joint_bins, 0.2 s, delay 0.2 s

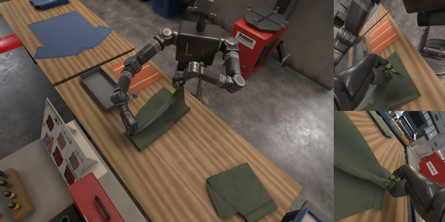R joints 77 37 -54 46 94 -60 -56, 699 -316 72, 20 3 -98, 64 75 15, 0, tips 15 45 121, 17 62 126, 3 59 125, -12 54 122, -28 56 109. L joints 86 9 -65 94 101 -91 -39, 371 -70 169, 8 12 -99, 57 81 14, 0, tips 13 -48 121, 25 -55 125, 3 -59 126, -13 -52 122, -28 -52 110. Torso joints 231. Base. Camera 1260 -80 1095, -59 -4 -81, -15 99 6

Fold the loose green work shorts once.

121 129 136 129 136 134 115 0 128 128 128 128 128 128 128 128 128 128 128 128 128 128 128 127 119 121 128 121 130 136 0 128 128 128 128 128 128 128 128 128 128 128 128 128 128 128 128 128 128 128
